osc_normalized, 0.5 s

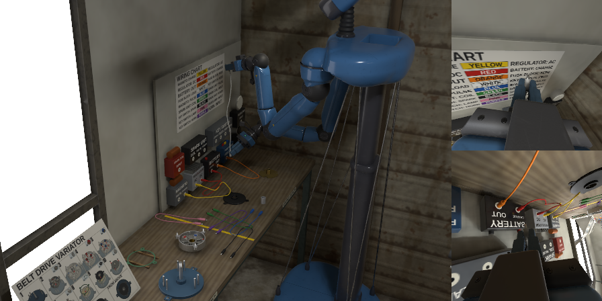R 564 -22 148, 53 64 -56, -79 62 -3, 11. L 591 -32 594, 88 -35 -31, -37 -93 0, 11. Base. Camera -474 2189 1256, 40 -82 -41, -90 -44 1

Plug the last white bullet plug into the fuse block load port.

[-0.011, -0.026, 0.015, -0.209, -0.140, 0.122, 0.99, -0.013, 0.019, -0.153, 0.016, 0.045, 0.026, 0.99, 0.000, 0.000, 0.000]
